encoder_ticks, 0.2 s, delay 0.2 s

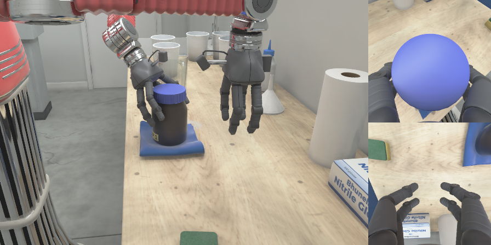R joints 101 37 -106 57 -78 86 110, 643 -359 1071, 0 0 -100, 3 100 0, 45, tips 19 -30 147, 18 30 147, -18 30 147, -18 -31 147. L joints 94 8 -109 100 -131 53 -16, 523 -139 1004, 50 -39 -77, -61 -79 0, 111, tips 18 64 146, 18 -63 147, -18 -63 147, -18 65 147. Torso joints 516. Camera 443 -933 1353, 14 89 -44, 99 -15 1
3198,2473,841,2700,1160,3022,3301,45,19,-30,147,18,30,147,-18,30,147,-18,-31,147,3121,2140,807,3186,562,2646,1864,111,18,64,146,18,-63,147,-18,-63,147,-18,65,147,516

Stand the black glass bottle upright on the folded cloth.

3198,2473,841,2700,1160,3023,3302,45,19,-31,147,18,31,147,-18,31,147,-18,-31,147,3129,2146,811,3199,566,2652,1865,114,18,65,147,18,-66,147,-18,-66,147,-18,65,147,516
